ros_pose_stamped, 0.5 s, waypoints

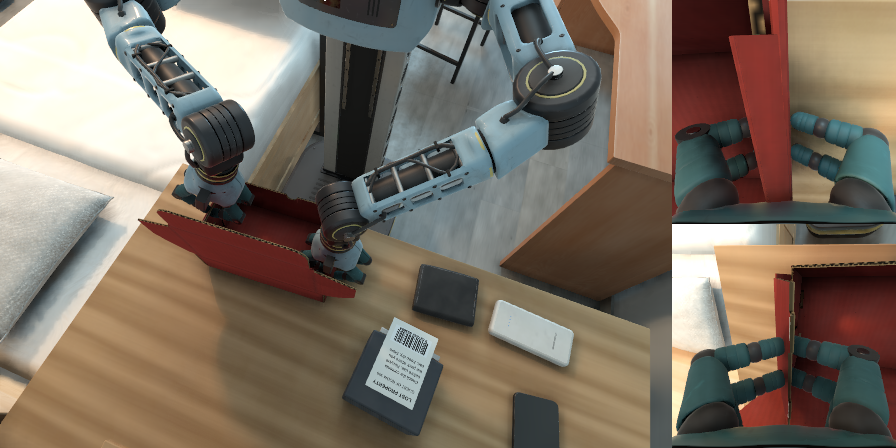R 513 -87 106, 2 -28 -96, -6 96 -28, 0, tips 19 -6 106, 19 7 109, -19 7 110, -19 -6 105. L 500 136 -5, 0 -1 -100, 0 100 -1, 11, tips 19 13 109, 19 -14 109, -19 -14 109, -19 14 109. Base. Camera 759 210 699, -44 -13 -89, -36 93 4
right_pose: {position: {x: 0.5130, y: -0.0871, z: 0.1064}, orientation: {x: -0.034, y: 0.989, z: -0.141, w: 0.006}}
right_gripper: {position: 0.0000}
right_thumb: {thumb_x: 0.0186, thumb_y: -0.0056, thumb_z: 0.1061}
right_index: {index_x: 0.0186, index_y: 0.0072, index_z: 0.1094}
right_middle: {middle_x: -0.0186, middle_y: 0.0071, middle_z: 0.1095}
right_ring: {ring_x: -0.0186, ring_y: -0.0055, ring_z: 0.1053}
left_pose: {position: {x: 0.4995, y: 0.1361, z: -0.0049}, orientation: {x: -0.002, y: 1.000, z: -0.007, w: 0.002}}
left_gripper: {position: 0.0108}
left_thumb: {thumb_x: 0.0186, thumb_y: 0.0132, thumb_z: 0.1088}
left_index: {index_x: 0.0186, index_y: -0.0138, index_z: 0.1089}
left_middle: {middle_x: -0.0186, middle_y: -0.0144, middle_z: 0.1090}
left_ring: {ring_x: -0.0186, ring_y: 0.0136, ring_z: 0.1088}
base: {forward: 0.0000, left: 0.0000, turn_left: 0.000}

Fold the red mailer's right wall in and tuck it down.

right_pose: {position: {x: 0.5110, y: -0.1633, z: 0.1294}, orientation: {x: -0.034, y: 0.996, z: 0.079, w: -0.004}}
right_gripper: {position: 0.0149}
right_thumb: {thumb_x: 0.0186, thumb_y: -0.0180, thumb_z: 0.1076}
right_index: {index_x: 0.0186, index_y: 0.0199, index_z: 0.1090}
right_middle: {middle_x: -0.0186, middle_y: 0.0198, middle_z: 0.1091}
right_ring: {ring_x: -0.0186, ring_y: -0.0180, ring_z: 0.1070}
left_pose: {position: {x: 0.4988, y: 0.1358, z: -0.0164}, orientation: {x: -0.004, y: 1.000, z: -0.001, w: 0.000}}
left_gripper: {position: 0.0232}
left_thumb: {thumb_x: 0.0186, thumb_y: 0.0133, thumb_z: 0.1091}
left_index: {index_x: 0.0186, index_y: -0.0271, index_z: 0.1187}
left_middle: {middle_x: -0.0186, middle_y: -0.0215, middle_z: 0.1161}
left_ring: {ring_x: -0.0186, ring_y: 0.0138, ring_z: 0.1087}
base: {forward: 0.0000, left: -0.0002, turn_left: -0.001}
